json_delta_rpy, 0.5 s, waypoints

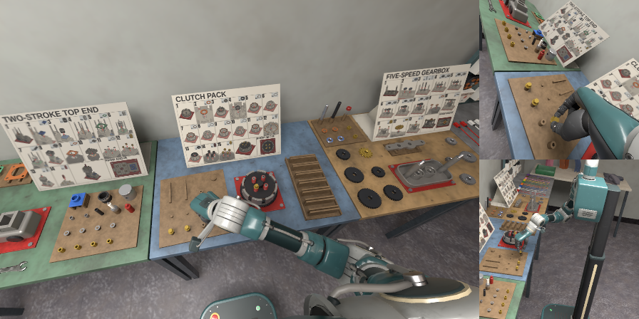R 392 51 879, 4 5 -100, 80 60 6, 1, tips 16 35 125, 16 57 126, 6 44 66, -10 42 58, -21 40 53. Base. Head -11 53. Camera 125 -16 1527, 59 -11 -80, -19 -98 0

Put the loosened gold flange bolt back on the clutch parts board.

{"arm": {"position": {"x": -5.2, "y": 9.1, "z": -18.5}, "rotation": {"roll": -0.5, "pitch": 0.1, "yaw": -5.0}, "grip": 0.00, "thumb": {"thumb_x": 1.2, "thumb_y": 8.1, "thumb_z": -2.1}, "index": {"index_x": 1.2, "index_y": -7.3, "index_z": -3.2}, "middle": {"middle_x": -0.1, "middle_y": -0.1, "middle_z": -0.2}, "ring": {"ring_x": -0.1, "ring_y": 0.2, "ring_z": -0.3}, "little": {"little_x": 0.4, "little_y": -0.5, "little_z": 0.6}}, "base": {"forward": 0.1, "left": 0.0, "turn_left": 0.0}}
